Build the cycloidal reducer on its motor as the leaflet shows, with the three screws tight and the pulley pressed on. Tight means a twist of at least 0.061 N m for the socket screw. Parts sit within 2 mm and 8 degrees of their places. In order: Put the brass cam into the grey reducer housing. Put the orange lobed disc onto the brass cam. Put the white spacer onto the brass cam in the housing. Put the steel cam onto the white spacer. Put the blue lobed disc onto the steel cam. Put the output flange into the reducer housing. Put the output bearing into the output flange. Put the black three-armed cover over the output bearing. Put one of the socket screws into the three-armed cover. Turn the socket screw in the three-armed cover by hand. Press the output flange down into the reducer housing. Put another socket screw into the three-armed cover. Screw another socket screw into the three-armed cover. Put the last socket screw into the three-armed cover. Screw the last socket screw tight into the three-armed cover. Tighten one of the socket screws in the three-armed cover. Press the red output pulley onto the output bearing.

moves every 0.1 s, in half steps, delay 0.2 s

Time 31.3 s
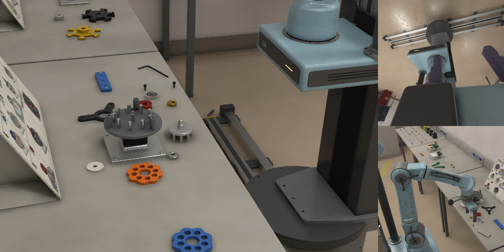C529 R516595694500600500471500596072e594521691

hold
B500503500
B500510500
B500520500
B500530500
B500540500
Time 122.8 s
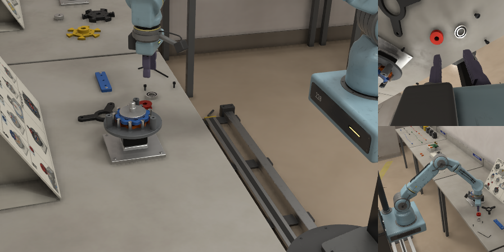C529 R480665604500600500526501597039e540560595

R498548526
R499540518
R501530508
R502522500
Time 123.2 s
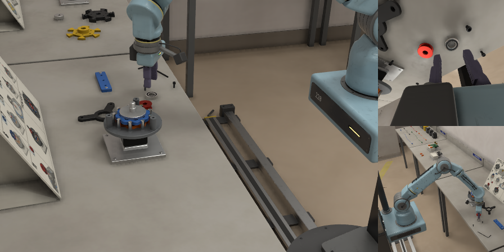C529 R479675609500600500526500596039e537565598

R502522500
R500514500
R500504500
hold
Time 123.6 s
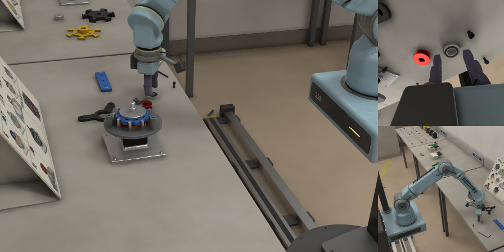C529 R480680610500600500526500597039e534568599

hold
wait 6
R500504502
R500508504
R502510506
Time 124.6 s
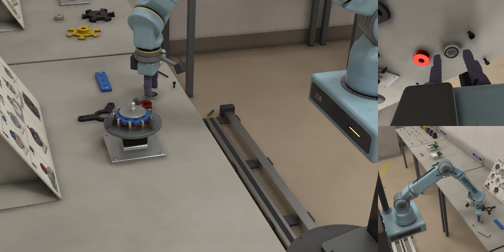C529 R480680610500600500526500597039e534569599

R502508504
R502508502
R500510500
R500510500
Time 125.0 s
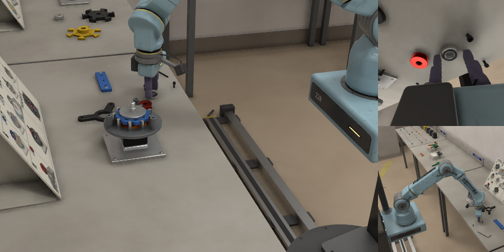C529 R480681611500600500526500597039e533570599

R500508500
hold
hold
R500500500
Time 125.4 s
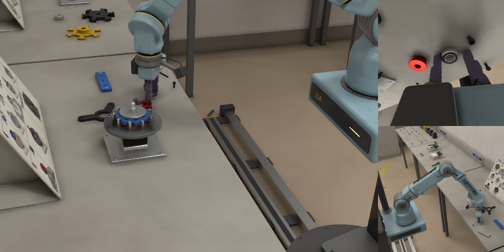C529 R480683611500600500526500597039e533571600

hold
R500500500500500500486
hold
hold
hold
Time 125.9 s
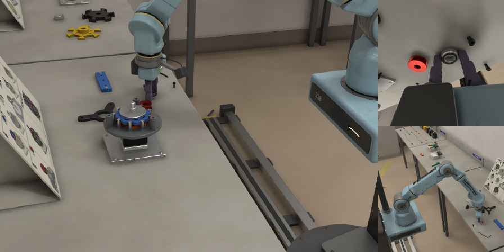C529 R480684611500600500526500597031e533571600

hold
R500500500500500500492
hold
hold
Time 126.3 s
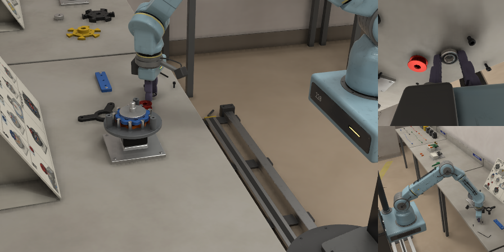C529 R480684611500600500526500597030e533571600

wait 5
R500486500
R500470496
R499454484500498500500
R496448472500496498500
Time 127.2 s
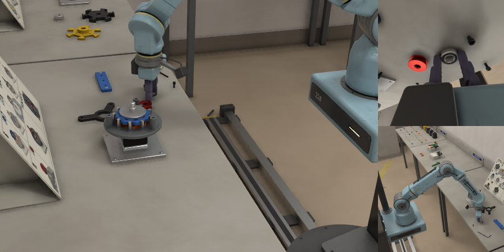C529 R480683611500600500526500597030e533570600

R494442466500496500500
R494442462500496500500
R495448450500494500500
R494456434500492500500
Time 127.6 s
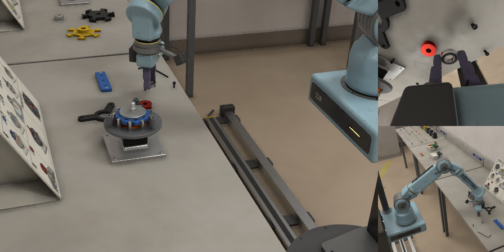C529 R479671605500600500524500597030e538564596

R493460427500494500500
R491460427500494500500
R491460427500492498500
R491460427500492500500
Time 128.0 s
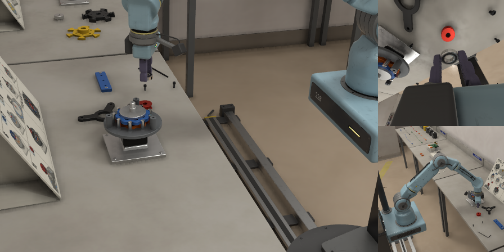C529 R478661592500600500519500598030e542559589

R491456425500494500500
R491458425500494500500
R491476421500492500500
R495498420500490500500
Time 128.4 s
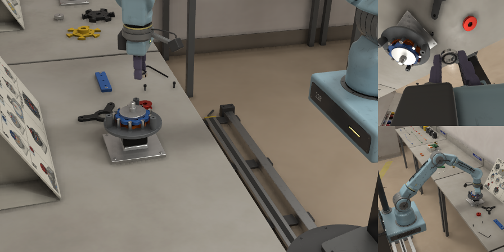C529 R475650574500600500514500599030e546558579

R495506416498490500500
R495504420498492500500
R495508448500496500500
R497516478
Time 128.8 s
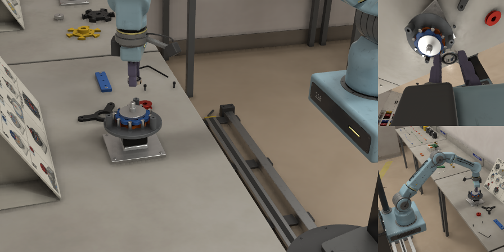C529 R474649558500600500508500600030e545561573

R501516492
R500514494
R500514494
R500514494
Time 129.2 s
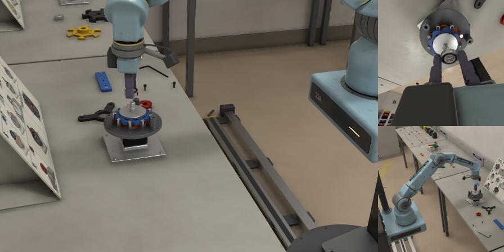C529 R473652551500600500506500600030e544565569

R500508496
hold
hold
hold
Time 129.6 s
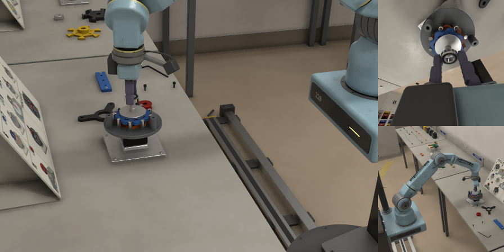C529 R473654549500600500506500600030e544566568

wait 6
R502504500
R502508500
R502508500
R500508500
R500508500
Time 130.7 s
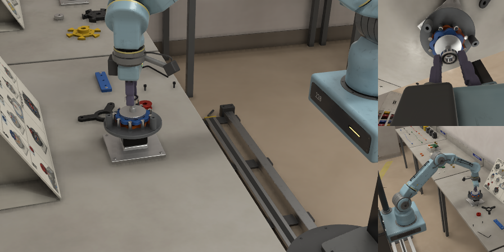C529 R474655549500600500506500600030e544566568

R500510498
R502510500
R500506500
R500502500
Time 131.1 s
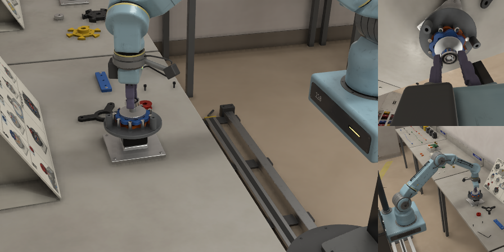C529 R474657549500600500506500600030e543567568

hold
hold
hold
hold
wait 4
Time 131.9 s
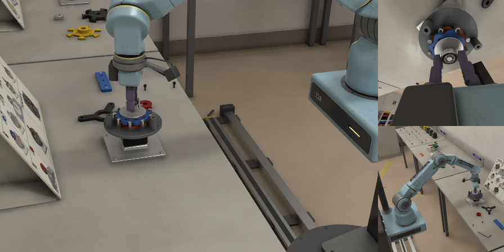C529 R474658549500600500506500600030e543567568

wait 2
R500502500
hold
R500504500
R500504500
R500504500
R500504500
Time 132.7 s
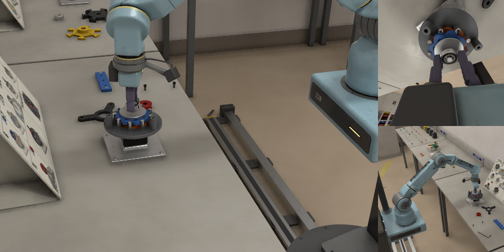C529 R474658549500600500506500600030e543568568

R500504500
R500504500
R500506500
R500506500
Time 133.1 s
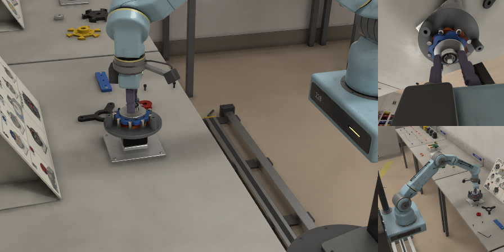C529 R474659549500600500506500600030e542568567

R500504500
R500504500
R500506500
hold
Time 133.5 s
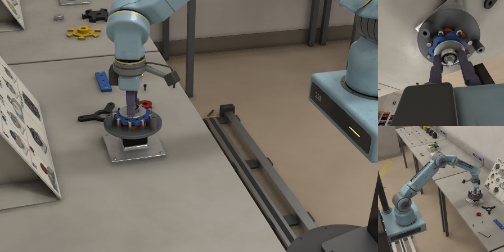C529 R474660549500600500506500600030e542569567

R500504500
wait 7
R500504500500500500514
R500504500500500500507
R500502500
R500498498
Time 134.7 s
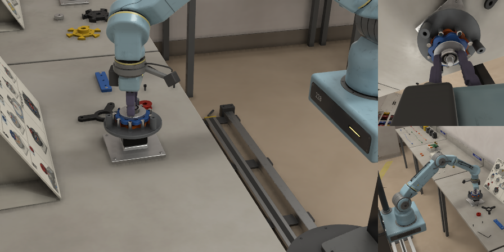C529 R474661549500600500506500600034e542569567

R500490498
R500480500500500500503
R498466500
R496456500
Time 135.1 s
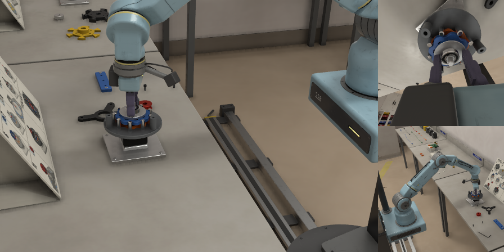C529 R474660549500600500506500600037e543568567

R498468500
hold
R500500500
hold
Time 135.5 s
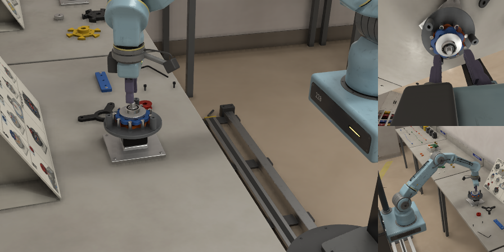C529 R474653549500600500506500600040e544566568

hold
hold
R482500525500490500516
R467498550500482500500
R460500560500480500500
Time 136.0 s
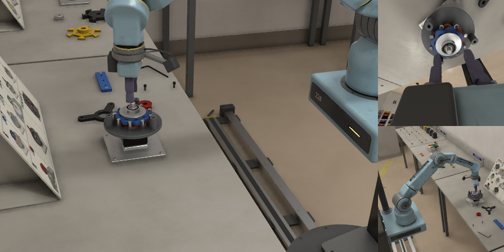C529 R474653549500600500506500600040e544565568

R462500556500478500500
R461502554500478500500
R460504558500478500500
R467516552500480500500
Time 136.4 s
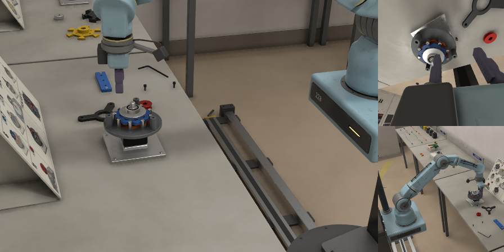C529 R465652562500600500489500599056e537570578

R471526548500480500500
R475530545500480500500
R477534543500480500500
R484550531
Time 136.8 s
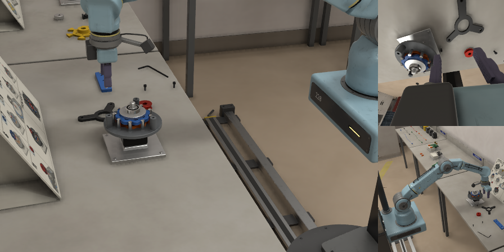C529 R458656573501600500473500596056e532576585

R489566517500496502500
R496572506
R500570506
R500550504
